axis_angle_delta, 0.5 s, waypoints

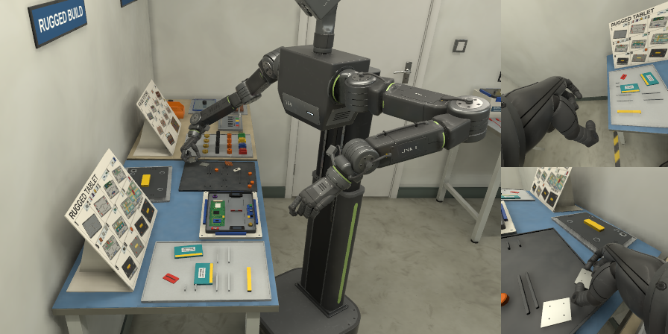R 290 -530 30, -2 51 -86, 100 5 0, 16, tips 14 18 91, 14 58 92, 5 36 57, -9 35 51, -18 33 46. L 399 373 307, 0 -31 -95, -100 0 0, 30, tips 13 -10 91, 13 -69 92, 5 -37 62, -8 -33 56, -18 -32 49. Base. Camera 993 1017 875, -49 -74 -46, -84 54 3

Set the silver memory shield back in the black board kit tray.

right position: 1.8 11.6 1.5; rotation: -0.10 -0.01 0.99 18.4; gripper: 0.1; thumb: -0.1 0.3 -0.1; index: 0.1 -0.6 -0.2; middle: 0.0 0.1 -0.1; ring: 0.0 0.1 -0.2; little: 0.0 0.1 -0.1
left position: 0.0 0.0 0.0; rotation: 0.05 -0.98 0.17 0.1; gripper: 3.0; thumb: 0.1 0.0 0.0; middle: 0.0 0.0 0.0; ring: 0.0 0.0 0.0; little: 0.0 0.0 -0.1
base: 0.0 0.0 0.0
